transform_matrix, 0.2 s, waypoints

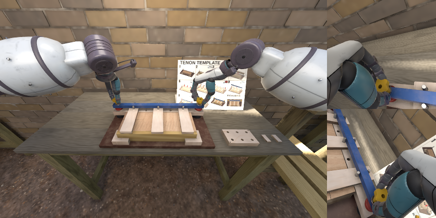R 761 -98 132, 0 0 -100, 63 78 0, 25, tips 22 33 153, 30 79 154, 6 79 155. L 700 323 133, 0 0 -100, -74 -67 0, 24, tips 22 -35 153, 30 -79 154, 6 -79 154. Camera 264 13 424, 79 12 -60, 15 -99 0
right matrix: -0.779 0.628 0.004 0.761 0.628 0.779 0.002 -0.098 -0.002 0.004 -1.000 0.132; gripper: 0.025; thumb: 0.022 0.033 0.153; index: 0.030 0.079 0.154; middle: 0.006 0.079 0.155
left matrix: 0.672 -0.741 0.000 0.700 -0.741 -0.672 0.001 0.323 0.000 -0.001 -1.000 0.133; gripper: 0.024; thumb: 0.022 -0.035 0.153; index: 0.030 -0.079 0.154; middle: 0.006 -0.079 0.154

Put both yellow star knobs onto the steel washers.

right matrix: -0.677 0.736 -0.002 0.760 0.736 0.677 0.001 -0.097 0.002 -0.001 -1.000 0.131; gripper: 0.010; thumb: 0.023 0.048 0.149; index: 0.030 0.071 0.152; middle: 0.006 0.075 0.152
left matrix: 0.571 -0.821 0.001 0.699 -0.821 -0.571 0.001 0.324 -0.001 -0.001 -1.000 0.132; gripper: 0.008; thumb: 0.023 -0.054 0.148; index: 0.029 -0.067 0.151; middle: 0.006 -0.073 0.152
